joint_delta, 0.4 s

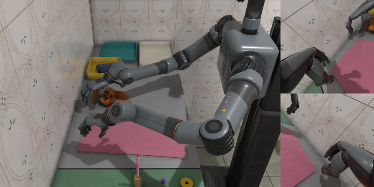R joints 41 13 -36 68 23 -35 14, 745 11 890, 33 20 -92, 79 47 39, 30, tips 17 24 124, 26 70 125, 6 71 124, -15 70 121. L joints 37 71 -53 104 41 -35 43, 660 270 928, 20 -5 -98, -94 25 -21, 40, tips 17 -18 123, 26 -75 124, 6 -75 125, -15 -75 121. Torso joints 670. Base. Camera 380 1099 1734, 8 -81 -58, -99 -10 0

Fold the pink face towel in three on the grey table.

R524489464535382343691502t500498500i500501500m500501500r500501500 L501500500500501500500499t500500500i500500500m500499500r500500501
